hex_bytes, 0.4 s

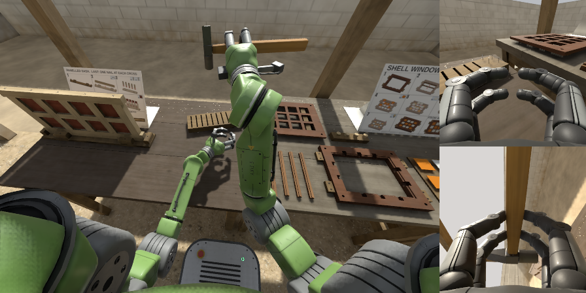R 40 172 461, -7 0 100, 8 100 1, 19, tips 19 -14 146, 18 21 146, -18 17 145, -18 -15 146. L 47 577 517, 62 10 78, 79 0 -62, 12, tips 18 15 131, 18 -14 131, -18 -14 131, -18 14 131. Base. Head 6 53. Camera 1398, 0 80 60, 100 0 0

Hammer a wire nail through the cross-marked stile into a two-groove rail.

801800800800800800F848008008008008008008008008008008008008D359DC11800800800E5E800800800800800800800800800800800800800800800800800
